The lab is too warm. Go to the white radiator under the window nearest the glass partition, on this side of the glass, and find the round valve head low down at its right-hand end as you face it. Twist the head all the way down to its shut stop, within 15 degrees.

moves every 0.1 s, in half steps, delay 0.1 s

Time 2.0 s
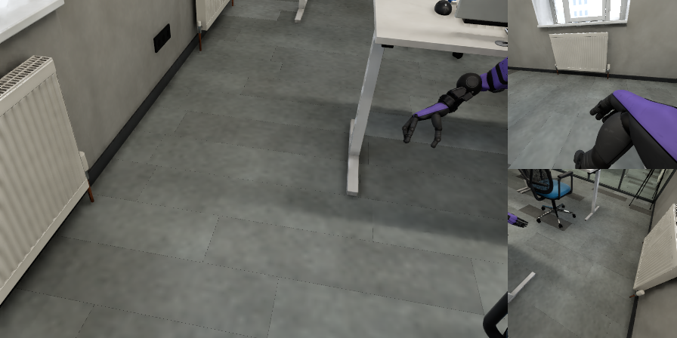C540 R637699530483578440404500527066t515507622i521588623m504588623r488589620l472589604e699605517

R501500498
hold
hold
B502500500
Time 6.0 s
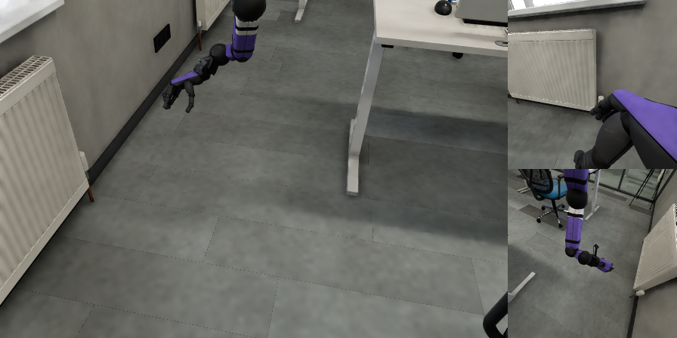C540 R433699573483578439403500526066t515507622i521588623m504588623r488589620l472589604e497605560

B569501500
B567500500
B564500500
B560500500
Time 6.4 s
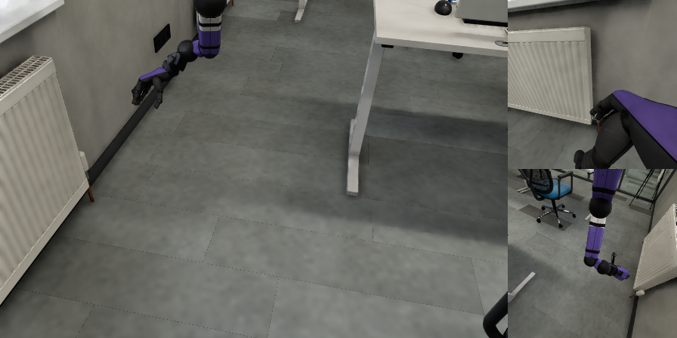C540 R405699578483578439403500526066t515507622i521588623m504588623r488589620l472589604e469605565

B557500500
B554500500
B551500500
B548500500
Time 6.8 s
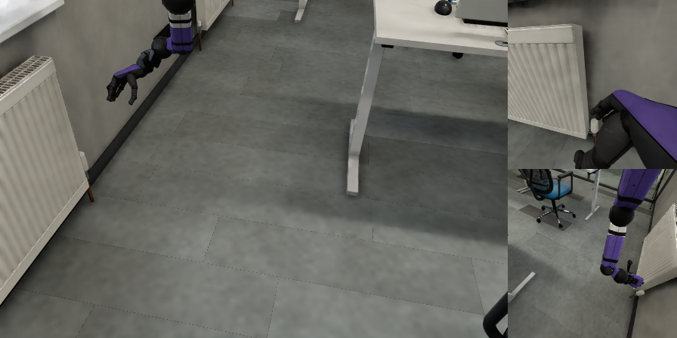C540 R382699583483578439403500526066t515507622i521588623m504588623r488589620l472589604e446605570

B544501500
B540501500
B535500499
B531499499
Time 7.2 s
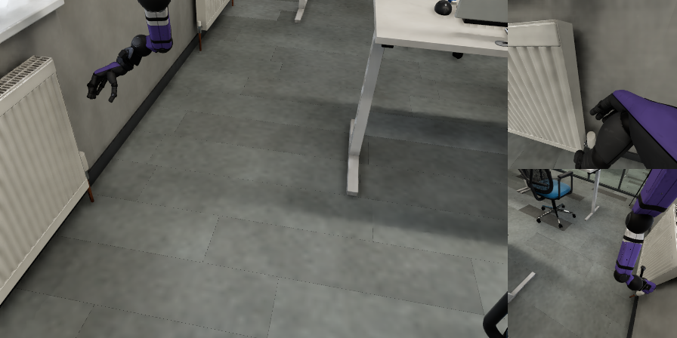C540 R365699586484578439403500526066t515507622i521588623m504588623r488589620l472589604e428605574

B527500500
B523501500
B519500500
B514500500
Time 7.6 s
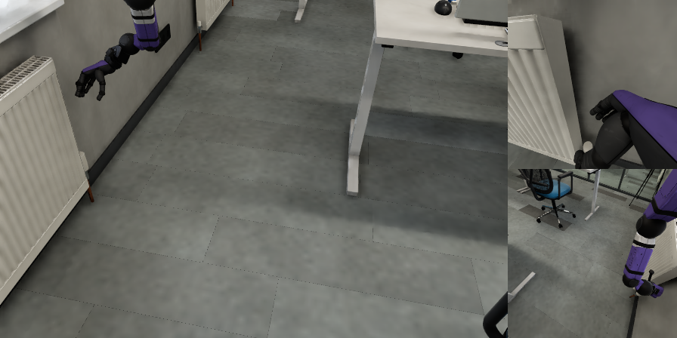C540 R355699588483578439403500526066t515507622i521588623m504588623r488589620l472589604e416605576

B509500500
B505500500
hold
hold
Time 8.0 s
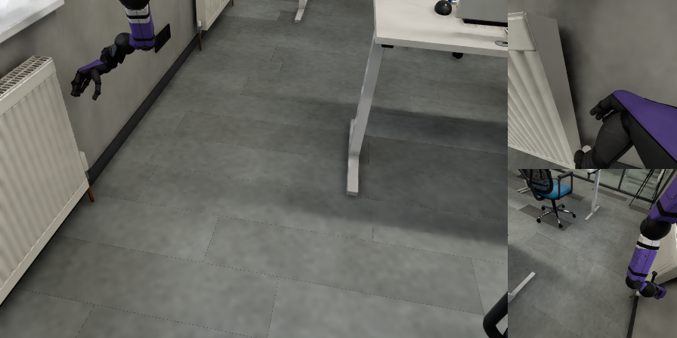C540 R351699589484578439403500526066t515507622i521588623m504588623r488589620l472589604e412605577

hold
hold
R500506500e500506500
R500516500e500516500
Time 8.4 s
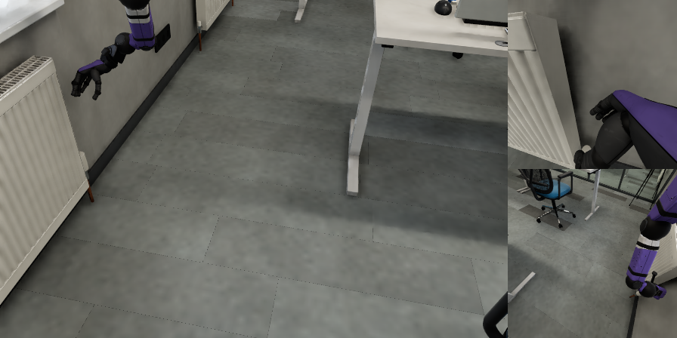C540 R352699589484578439403500526066t515507622i521588623m504588623r488589620l472589604e412605577

R500528500e500530500
R500540500e500540500
R500550500e499546504
R500556500e499548510
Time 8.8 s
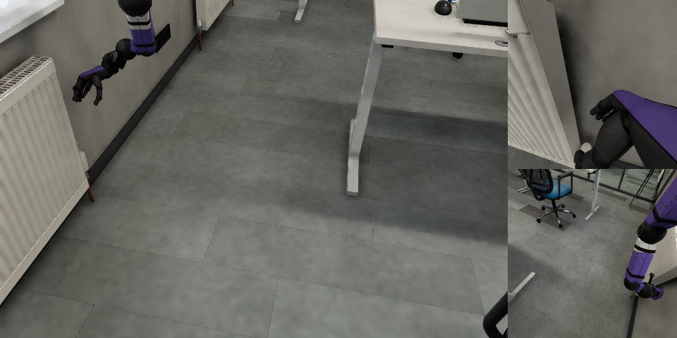C540 R351706589484578439403500526066t515507622i521588623m504588623r488589620l472589604e412610577

R499552502e500546506
R500548500e499546502
R500546500e500546500
R501546498e500546500
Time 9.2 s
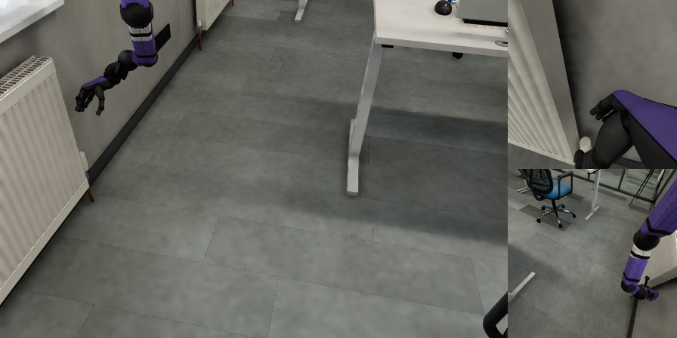C540 R351716589483578439403500526066t515507622i521588623m504588623r488589620l472589604e412620579

R500546500e500544500
R500542500e501544498
R500542500e501544498
R500544500e500544500
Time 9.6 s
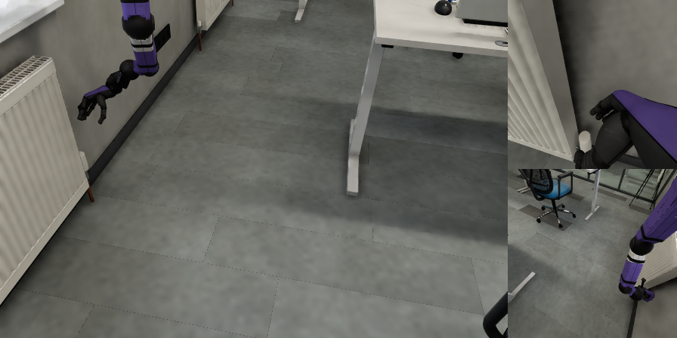C540 R351726589484578439403500526066t515507622i521588623m504588623r488589620l472589604e412629579

R500542500e501544498
R500544500e500544500
R500544500e500544500
R500542500e500544500
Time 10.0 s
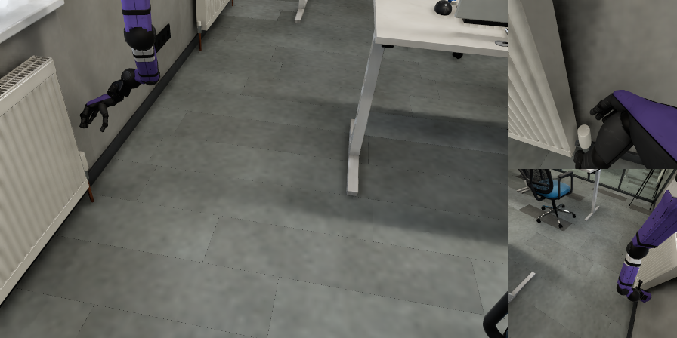C540 R351735589484578439403500526066t515507622i521588623m504588623r488589620l472589604e412638578

R500542500e501544498
R500544500e501544498
R500546500e500544500
R500542500e501544498
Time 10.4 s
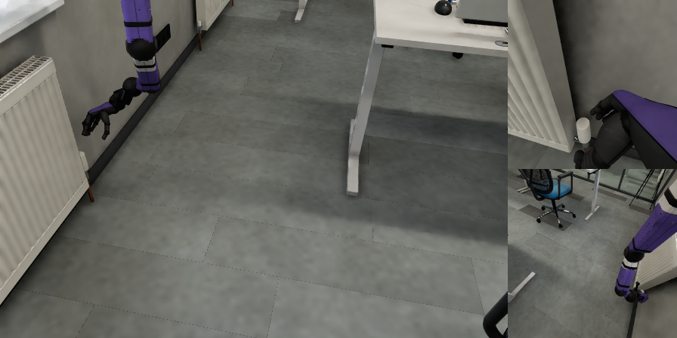C540 R351742589484578439403500526066t515507622i521588623m504588623r488589620l472589604e412647578

R500532500e501542490
R500522500e501532488
hold
hold
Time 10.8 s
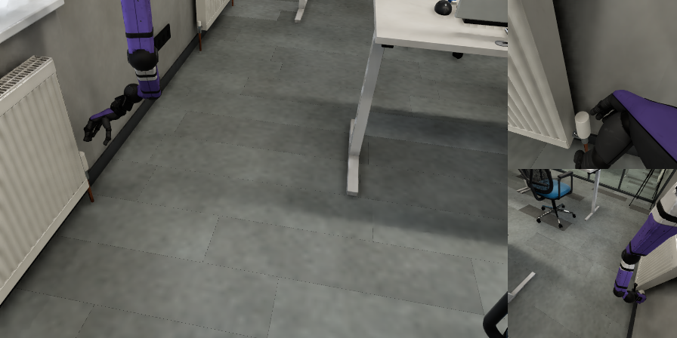C540 R351750589484578439403500526066t515507622i521588623m504588623r488589620l472589604e412655577

hold
hold
hold
R480502503500498500500t500503500i500498500m500497500r500498500l500497501
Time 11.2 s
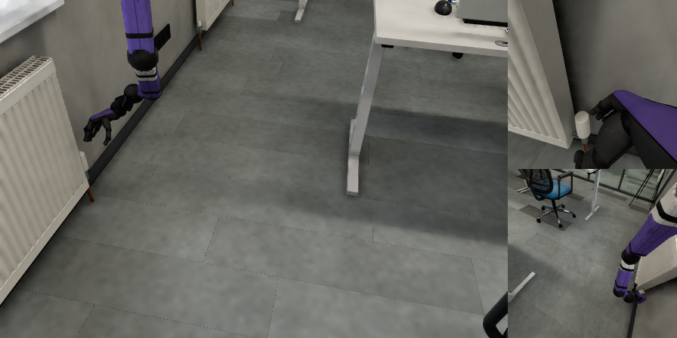C540 R351750589484578439403500526066t515507622i521588623m504588623r488589620l472589604e412655577

R457504506502494499500t500505500i500499500m500499500r500496500
R439516501504490499500t501514499i500494501m500496500
R435526494506490500500t500502500i500499500m500499500
R452536480506490500500t500498500i500499500
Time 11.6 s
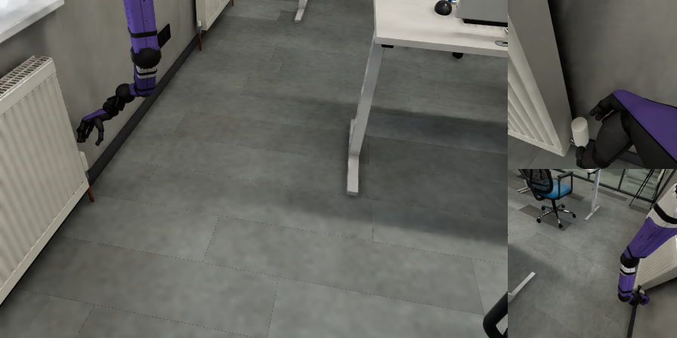C540 R342752590487579440402500521055t515515622i521585623m504585623r488586620l472586605e413656583

R470540473506492500500t500500499i500499500m500499500
R487542471t500497500i500502500m500500499
R493540473t500503500i500501500m500498500r500497500l500498501
R493534479500500500500t500512498i500495500m500495499
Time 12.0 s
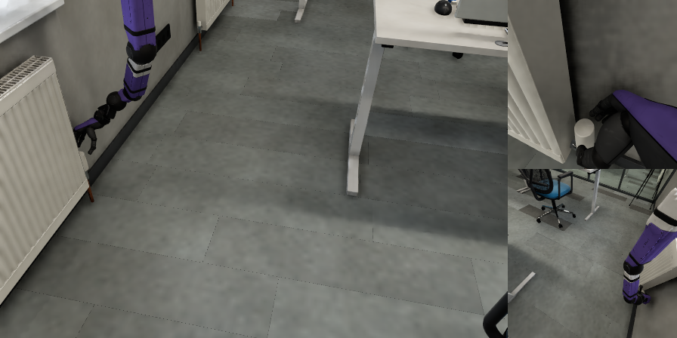C540 R337760584490581442401500517057t515513622i521585623m504585623r488585620l472586605e408656592

R494526484t500504500i500496500m500494500r500495500l500495501
R496516491500496500500t500507500i500492499m500488500r500489500l500489502
R497506495501492498500t500503501i500493500m500489501r500488500
Ri500491500m500500501r500494500l501492501
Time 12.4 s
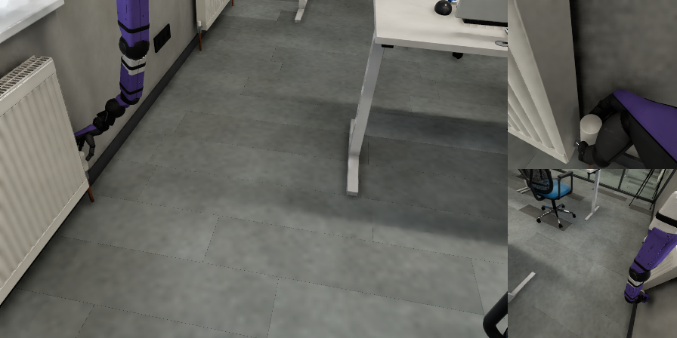C540 R336764581490581442401500516045t515520622i521580623m504578623r488579620l472580607e401655599

Rt500504500i500495500m500503500r500495500l501495500
R505502497500500500500t500497500i500496500m500496499r500495500l500495500
Rt501512496i499487498m500489498l500496500
Rt503526489i499479495m500485496
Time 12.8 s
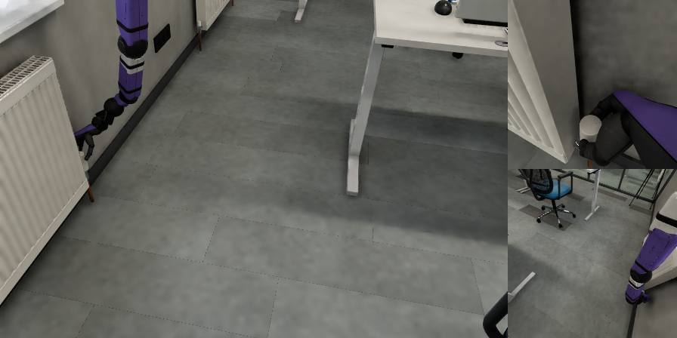C540 R335764582492581442401500513038t515522622i521575623m504576623r488569620l472570608e399655600

Rt503531487i499478495m500486496
R507502498500504500500t503531487i499478495m501485496r500499500l500499500
R506500500500512500500t503530488i499477495m501483496r500496500l500496500
R507502498500522500500t503528489m501484496
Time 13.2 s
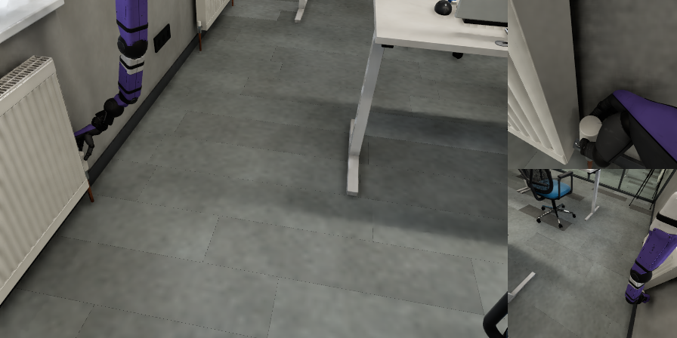C540 R335764581491581442401500515033t515525621i521572623m504573623r488567620l472568608e399655600

R507502498501532498500t502525491i500480496m500485496
R509502498501540498500t502520494i500483497m500487497r500495499
R511502497500542500500t500515496i500487498m500490498r500497499
R511502499500538500500t500510497i499490498m501491498r500499499
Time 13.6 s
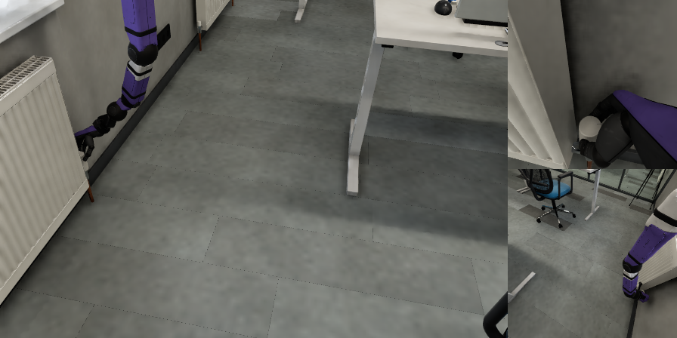C540 R334764581478581446407500537034t516523622i521572623m504573624r487563620l472565608e410656589

R511504499500532500500t500507498i499492499m501492498r500501500
R510504501501528498500t499504499i499494499m500494498
R510504501501526498500t499507498i500493499r500499500
R510504501501524498500t499512497i500491499m500493498
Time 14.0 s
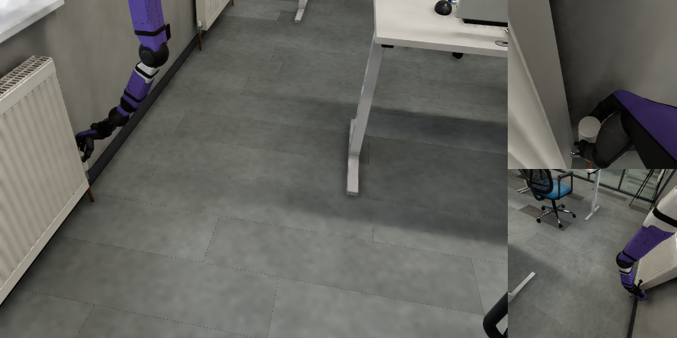C540 R334764581467581451417500556035t516521622i521571623m504572624r487563619l472565608e420656586

R512502503500524500500t499516496i500490498m500492498r500498499
R510502503500524500500t500519495i499488498m500491498
R509502505502524501500
R507502506502524499500t500517495
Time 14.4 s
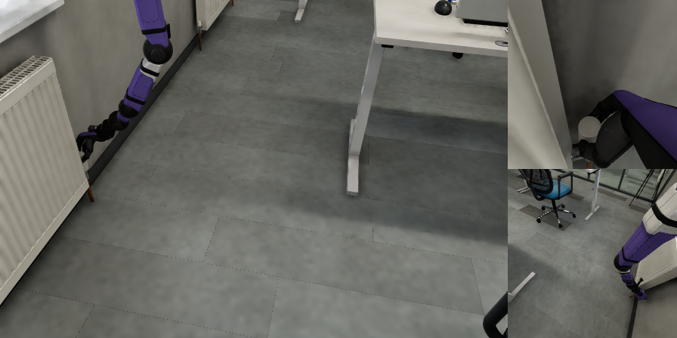C540 R334764581460581457427500569034t516522622i522571623m504572624r487561619l472565608e422655591

R507502506502524499500t499516496i499489498
R507502506500528500500t499514496i499490498
R507502506500534500500t498513497i499491499m501493498
R505500506500540500500t498513497i499493499m501494498
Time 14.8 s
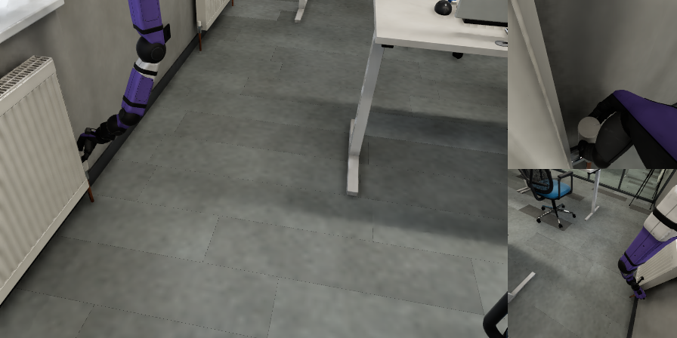C540 R334764581454581463438500579034t516521622i521570623m504571624r487561618l472565608e416656593

R505500506502542501500t498513497r500501500
R505500506502534501500t499507498i500497499m500498499
Rt500501500i500501500m499500500r500499500
Rt500499500i500502500m500502500r500501500l500502500
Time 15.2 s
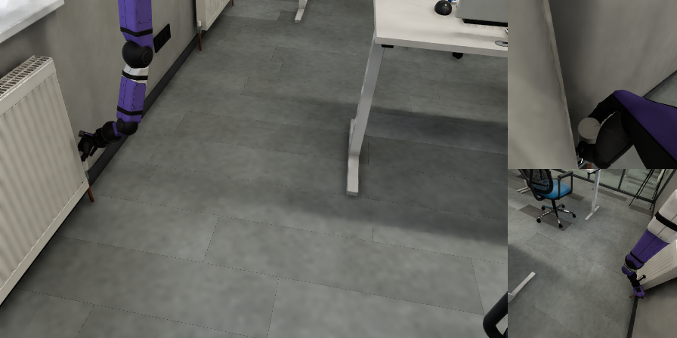C540 R335764581445580477462500593036t516519622i521569623m504570623r487562618l472565608e407656584

R502500509t500498500i500503500m500503500r500503500l500503500
R498500506501498498500t499499499i500504500m500505500r500505500l500505500
R497500503500492500500t499496499i500510500m500510500r500513501l500512499
R499502504500482500500t498494500i500510500m500510500r500513501l500515499
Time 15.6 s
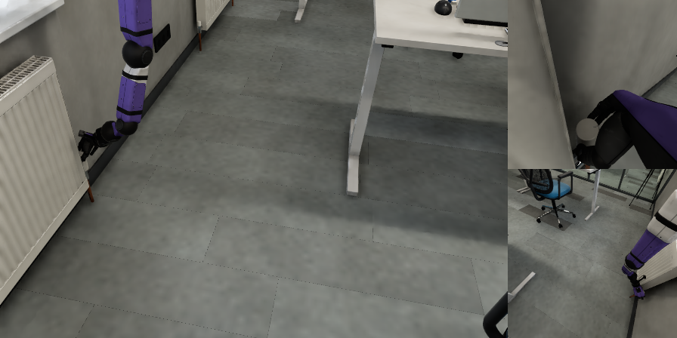C540 R335764582446581477462500592044t517515622i521573623m504574623r487565619l472569608e406656583

R501502502500470500500t498494500r500513501
R502500501500464500500t498498500m500503499r500509500l501505499
R502500499500464500500t500503500r500506500l500503499
R501500496498466499500t500504500
